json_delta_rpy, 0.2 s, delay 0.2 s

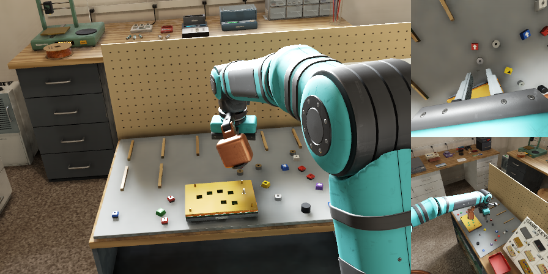R 818 -152 810, 2 -4 -100, -59 -81 2, 31. Base. Camera -30 287 1412, 81 -34 -49, -42 -91 -6

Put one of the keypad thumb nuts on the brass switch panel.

{"arm": {"position": {"x": 1.8, "y": -2.4, "z": -2.4}, "rotation": {"roll": 0.6, "pitch": 0.3, "yaw": 1.5}}}
